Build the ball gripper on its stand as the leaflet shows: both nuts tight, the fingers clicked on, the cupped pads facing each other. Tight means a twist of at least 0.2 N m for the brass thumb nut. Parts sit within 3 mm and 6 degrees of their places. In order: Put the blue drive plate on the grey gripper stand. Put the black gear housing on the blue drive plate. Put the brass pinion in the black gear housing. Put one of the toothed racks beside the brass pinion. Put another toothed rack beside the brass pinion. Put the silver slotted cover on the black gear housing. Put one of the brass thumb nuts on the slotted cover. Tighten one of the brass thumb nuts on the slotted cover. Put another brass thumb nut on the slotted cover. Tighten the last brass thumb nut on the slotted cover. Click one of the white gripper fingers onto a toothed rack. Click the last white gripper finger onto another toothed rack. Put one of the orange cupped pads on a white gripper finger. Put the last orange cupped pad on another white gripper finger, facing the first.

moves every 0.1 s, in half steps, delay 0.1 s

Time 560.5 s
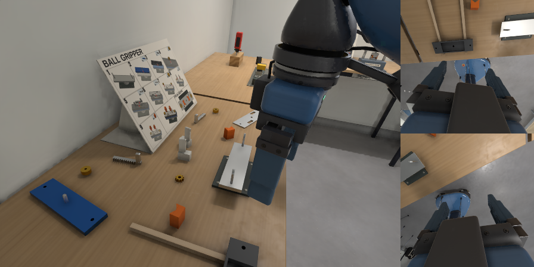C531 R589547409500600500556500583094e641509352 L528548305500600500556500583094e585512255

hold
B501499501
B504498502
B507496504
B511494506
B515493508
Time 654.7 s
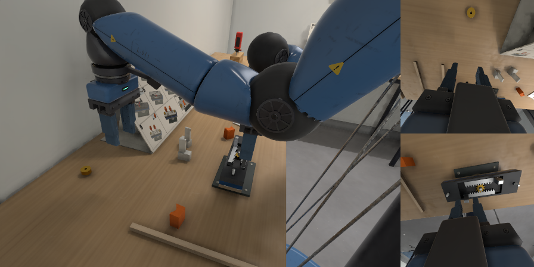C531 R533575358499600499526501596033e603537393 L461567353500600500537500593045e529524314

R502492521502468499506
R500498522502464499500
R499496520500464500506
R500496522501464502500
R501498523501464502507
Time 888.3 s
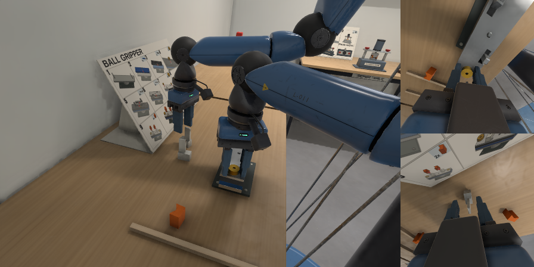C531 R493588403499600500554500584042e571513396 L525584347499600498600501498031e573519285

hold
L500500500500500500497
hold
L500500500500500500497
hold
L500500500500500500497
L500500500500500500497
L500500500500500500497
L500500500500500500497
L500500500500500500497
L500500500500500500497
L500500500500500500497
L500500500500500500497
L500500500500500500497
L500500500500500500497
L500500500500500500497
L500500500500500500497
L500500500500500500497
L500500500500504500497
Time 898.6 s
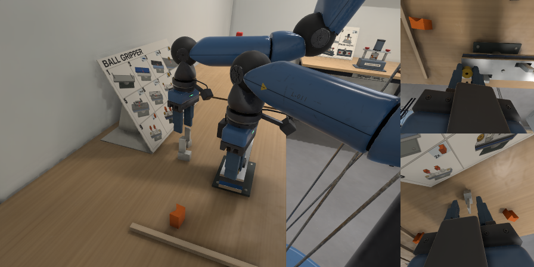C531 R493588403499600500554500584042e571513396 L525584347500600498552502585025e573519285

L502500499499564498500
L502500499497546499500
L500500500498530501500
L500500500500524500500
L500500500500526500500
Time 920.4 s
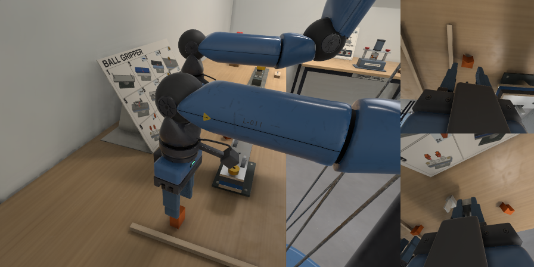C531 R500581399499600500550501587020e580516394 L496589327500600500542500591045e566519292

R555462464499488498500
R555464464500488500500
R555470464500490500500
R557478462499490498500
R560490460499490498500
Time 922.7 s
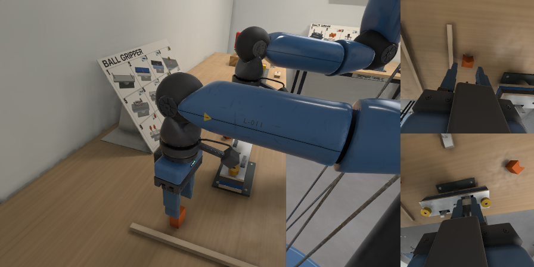C531 R531577379500600500532500595020e609519394 L496589327500600500542500591045e566519292

R500504500
R502506499
R502506499
R500506500
R500506500
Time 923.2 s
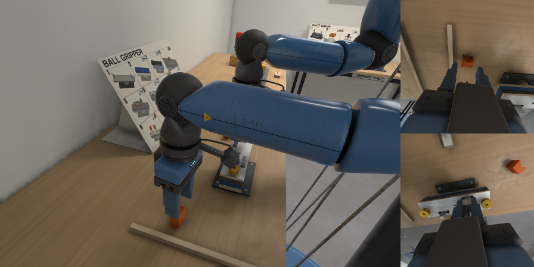C531 R531579378500600500532500595020e609519394 L496589327500600500542500591045e566519292

R500506500
R500506500
R500508500
R500508500
R500506500
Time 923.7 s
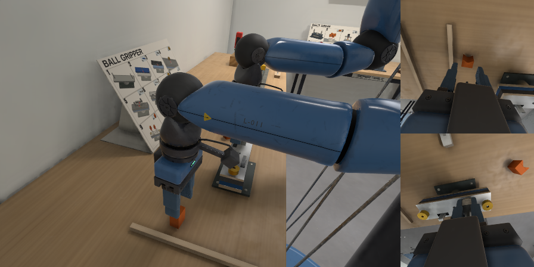C531 R531581378500600500532500595020e609519394 L496589327500600500542500591045e566519292

R500506500
R502506499
R502504499
R502504499
R502506499
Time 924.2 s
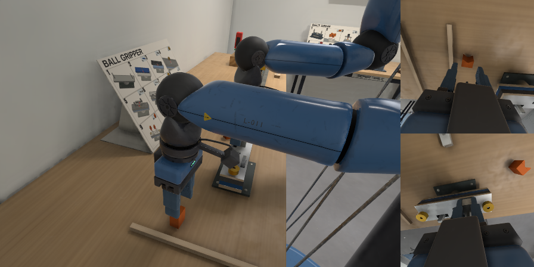C531 R531582378499600500532500595020e609519394 L496589327500600500542500591045e566519292

R502506499
R500500500
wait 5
R502500499
R502504499
R502508499
R502510499
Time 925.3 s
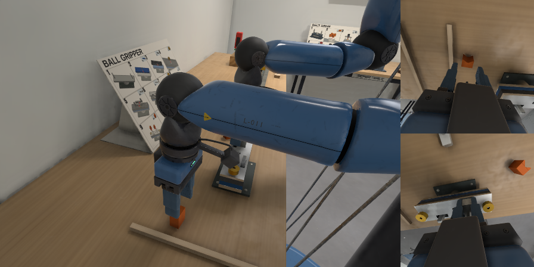C531 R531582378499600500532500595020e609519394 L496589327500600500542500591045e566519292

hold
R502512499
hold
R502510499
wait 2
R502508499
hold
R502506499
R502504499
R502502499
hold
R502500499
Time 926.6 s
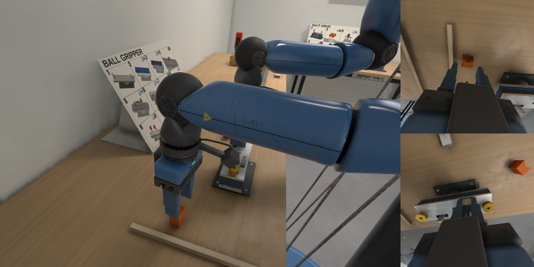C531 R531582378499600500532500595020e609519394 L496589327500600500542500591045e566519292

hold
hold
R500498500
hold
hold
hold
R500496500
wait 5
R500498500500500500515
R502500499500500500510
hold
hold
hold
hold
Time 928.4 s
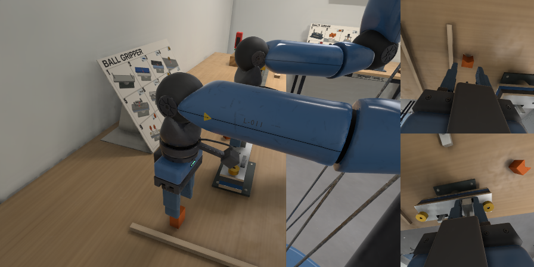C531 R531582378500600500532500595030e609519394 L496589327500600500542500591045e566519292

hold
hold
hold
R500502500
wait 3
R497496502
R494490502
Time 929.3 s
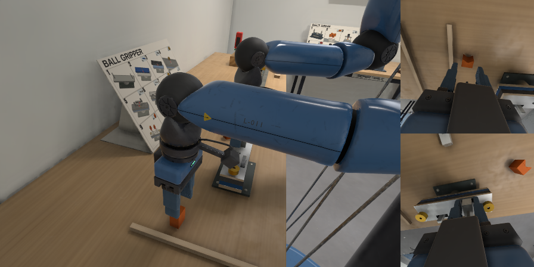C531 R531582378500600500532500595030e609519394 L496589327500600500542500591045e566519292

R488484503
R481482508501500502504
R471482510
R463484513500500500506
R456492513500498500500
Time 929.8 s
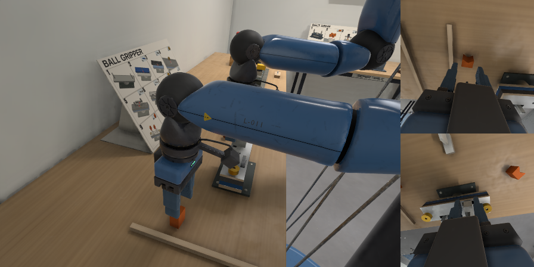C531 R525578380499600500532500595030e603519393 L496589327500600500542500591045e566519292

R452500510500498500503
R450504507500498500500
R450506504500496500500
R452510503500496500500
R453514502
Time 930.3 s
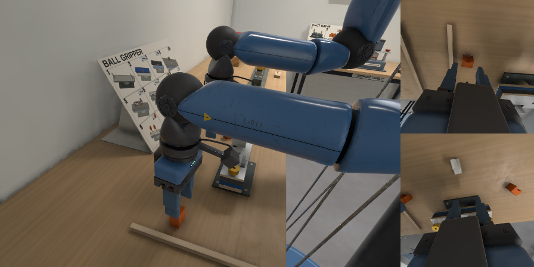C531 R512579382499600500530500595037e590518391 L496589327500600500542500591045e566519292

R451514502500496500500
R451516502
R462522501
R474530500501498502500
R482532502
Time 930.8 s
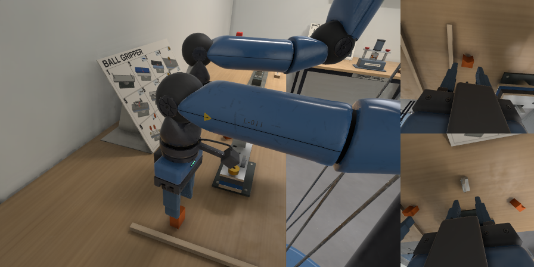C531 R500584383500600500528500596037e578516390 L496589327500600500542500591045e566519292

R489528502
R496520501
R498512501
hold
hold
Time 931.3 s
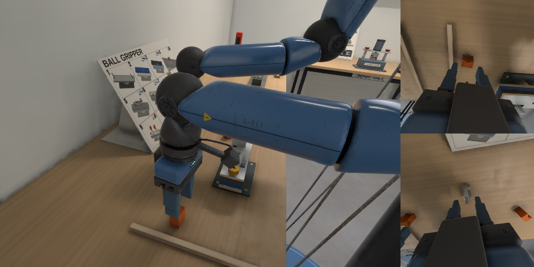C531 R498590383499600500527500596037e576515390 L496589327500600500542500591045e566519292

hold
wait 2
R500502500
R500506500
R500512500
R500516500500500500497
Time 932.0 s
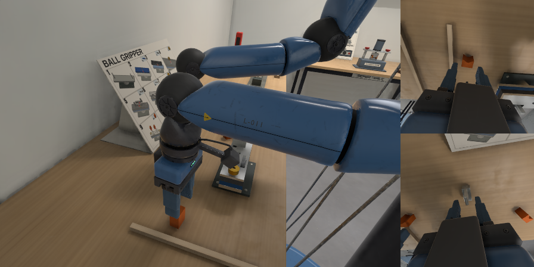C531 R498592383499600500527500596037e575515390 L496589327500600500542500591045e566519292

R500522500
R502526499500500500495
R502528499
R500528500
R500522500
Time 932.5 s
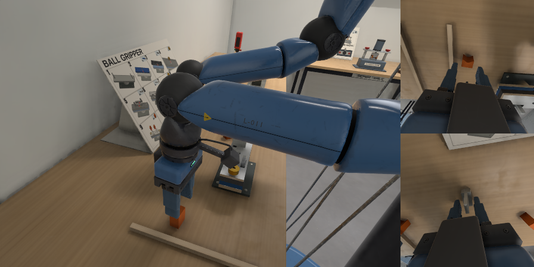C531 R498599383499600500527500596032e573514390 L496589327500600500542500591045e566519292

R500516500
R501510502497502499500
R501506502497502499497
R500502500500500500500
hold
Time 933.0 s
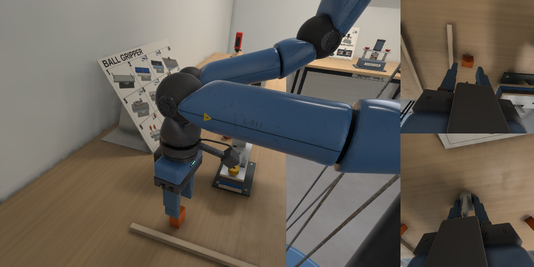C531 R498602383500600499528501596029e571514390 L496589327500600500542500591045e566519292

hold
hold
hold
R502500499500500500471
hold
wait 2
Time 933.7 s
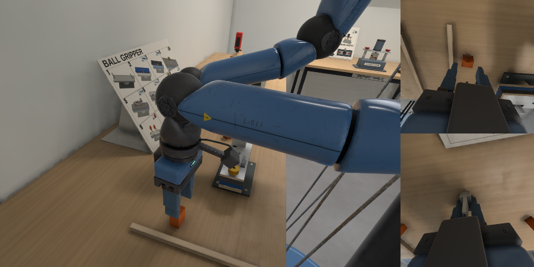C531 R498602383500600499527501596020e572514390 L496589327500600500542500591045e566519292

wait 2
R501494502
R499488503
R500478500
R501466497
R504456495
R508450494502500499500
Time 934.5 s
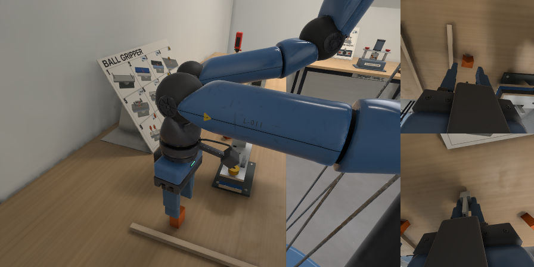C531 R498596383499600499527501596020e575515390 L496589327500600500542500591045e566519292

R514450488
R521452481
R526454478500502500500
R527456475
R530458473500502500500
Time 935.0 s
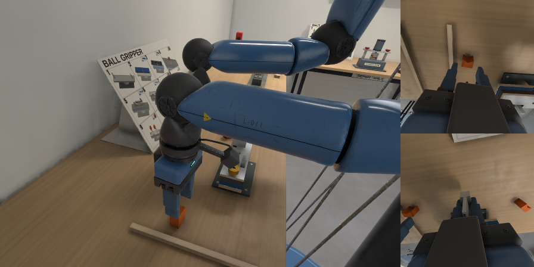C531 R503582379499600500528500596020e583517390 L496589327500600500542500591045e566519292

R534464472
R536474471499502498500
R539486469499502498500
R543494467
R546498465500502500500
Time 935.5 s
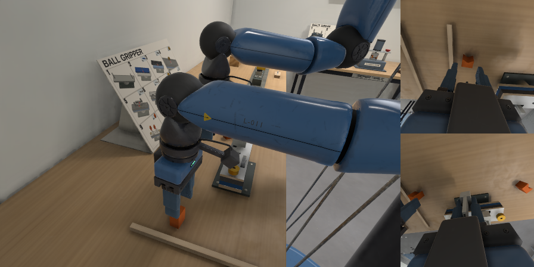C531 R513575371500600500530500595020e592519390 L496589327500600500542500591045e566519292

R548500464
R546500465500502500500
R546500467
R546502472499502498500
R539506476
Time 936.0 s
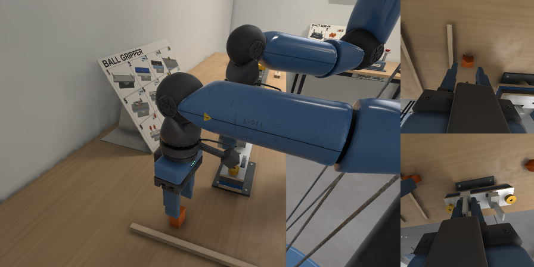C531 R526575361499600501531500595020e601519392 L496589327500600500542500591045e566519292

R529508483
R521506488
R512502492
R505500497
hold
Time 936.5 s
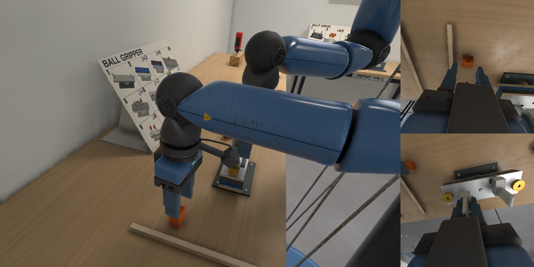C531 R533577357500600500532500595020e604519393 L496589327500600500542500591045e566519292

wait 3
R502500499
R503502498
R503502498
R501502497
R499502498
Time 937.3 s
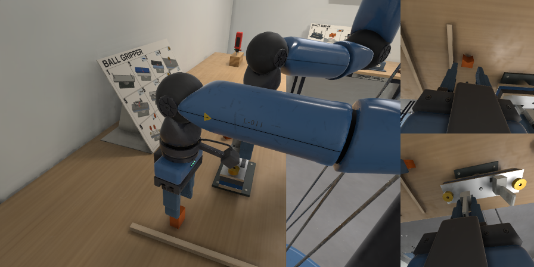C531 R533577357500600500532500595020e604519393 L496589327500600500542500591045e566519292

R500504500
R501504502
R501504502
R500506500
R500506500
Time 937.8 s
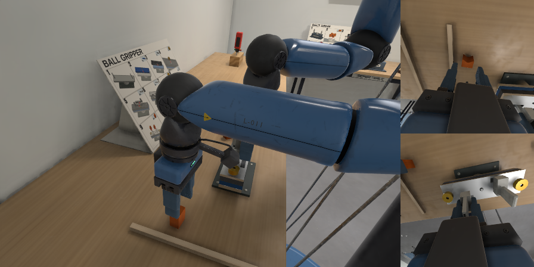C531 R533578357500600500532500595020e604519393 L496589327500600500542500591045e566519292

R500506500
R500508500
R500508500
R500508500
R500508500
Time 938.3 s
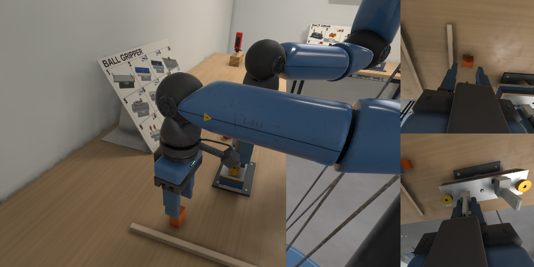C531 R533581357500600500532500595020e604519393 L496589327500600500542500591045e566519292

R500506500
R500506500
hold
R500502500
hold
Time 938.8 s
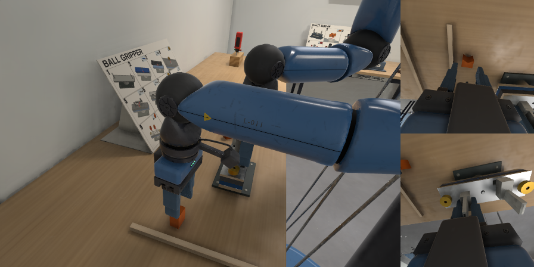C531 R533582357500600500532500595020e604519393 L496589327500600500542500591045e566519292

hold
R500502500
R500506500
R500508500
R500508500
R501510502
hold
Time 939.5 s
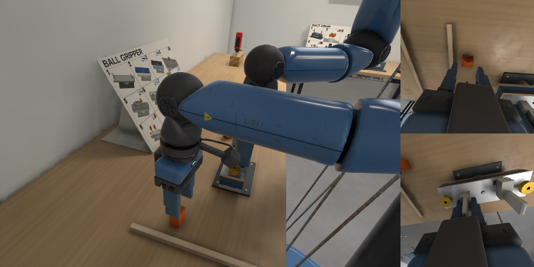C531 R533582357500600500532500595020e604519393 L496589327500600500542500591045e566519292

hold
hold
R500512500
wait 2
R501508502
R503506501
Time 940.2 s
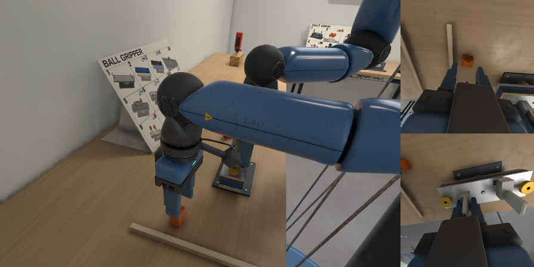C531 R533582357500600500532500595020e604519393 L496589327500600500542500591045e566519292

R501504502
R501502502
R501500502
R503498501
hold
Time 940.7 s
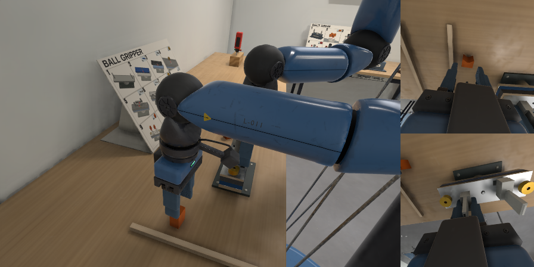C531 R533582357500600500532500595020e604519393 L496589327500600500542500591045e566519292

hold
R500498500
hold
hold
R500498500500500500514
R500500500500500500510
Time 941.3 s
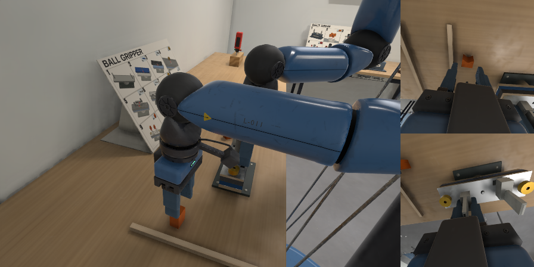C531 R533582357500600500532500595020e604519393 L496589327500600500542500591045e566519292

hold
hold
hold
hold
hold
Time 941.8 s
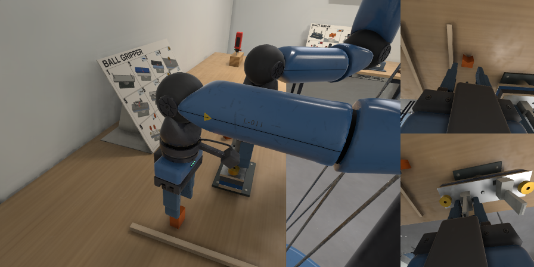C531 R533582357500600500532500595030e604519393 L496589327500600500542500591045e566519292

hold
R500492500
R499484498 L500502500
R502474499
R503464501 L500504500
R501450502 L502506499
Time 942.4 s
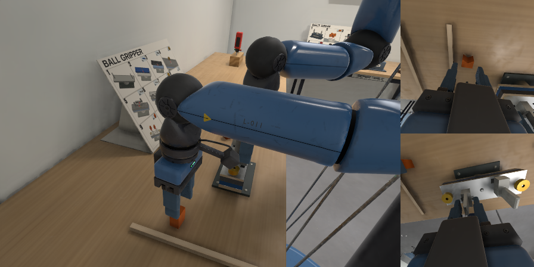C531 R533577357500600500532500595030e604519394 L496590327500600500542500591045e566519292

R499440503 L502508499
R498438511500504500500 L502508499
R498444523500508500504 L500508500
R499464539502512499500 L500508500
R499484553502518499507 L498508501500500500497
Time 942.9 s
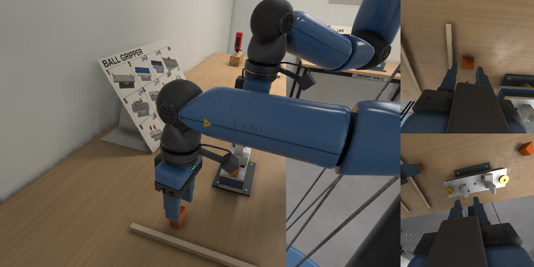C531 R533562362500600500537500593032e605519394 L496592327500600500542500591045e566519292

R500496565500522500500 L498508501
R501500571500524500500 L500508500
R500502569501524502500 L502508499
R499502568503524501504 L500508500
R499500568502524499500 L500508500
